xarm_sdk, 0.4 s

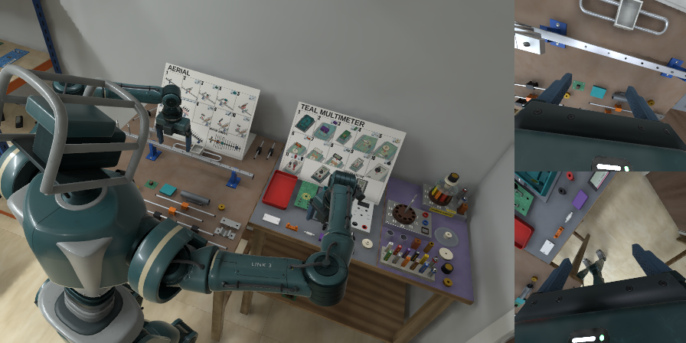R 459 -440 182, 0 0 -100, -39 -92 0, 110. L 512 182 149, 0 0 -100, 24 -97 0, 98. Base. Camera -242 -517 1056, 64 30 -71, 52 -85 11
right.set_servo_cartesian([459.2, -439.7, 182.1, -179.9, 0.2, -22.7])
right.set_gripper_position(850)
left.set_servo_cartesian([512.4, 181.7, 149.4, 179.9, 0.2, 14.0])
left.set_gripper_position(758)
base.move(0.0, 0.0, 0.0)

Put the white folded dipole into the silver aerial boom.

right.set_servo_cartesian([459.3, -439.8, 182.0, -179.9, 0.3, -22.7])
left.set_servo_cartesian([575.4, 175.4, 116.2, 179.9, 0.1, 14.0])
left.set_gripper_position(433)
base.move(0.1, 0.0, 0.0)
